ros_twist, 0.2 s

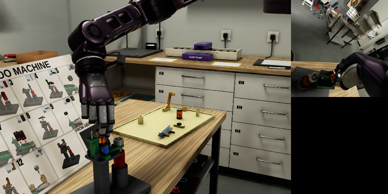R 482 63 160, 5 3 -100, -30 95 1, 13, tips 13 25 104, 20 49 105, 5 51 104, -8 35 49, -18 35 44. Base. Camera 435 683 402, -6 -96 -27, -100 7 0

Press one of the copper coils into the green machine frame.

twist: {linear: {x: -0.003, y: 0.001, z: -0.029}, angular: {x: 0.00, y: 0.00, z: 0.00}}
gripper: {position: 0.000}
thumb: {thumb_x: 0.000, thumb_y: 0.000, thumb_z: 0.000}
index: {index_x: 0.000, index_y: 0.000, index_z: 0.000}
middle: {middle_x: 0.000, middle_y: 0.000, middle_z: 0.000}
ring: {ring_x: 0.000, ring_y: 0.000, ring_z: 0.000}
little: {little_x: 0.000, little_y: 0.000, little_z: 0.000}
cmd_vel: {linear: {x: 0.000, y: 0.000}, angular: {z: 0.00}}
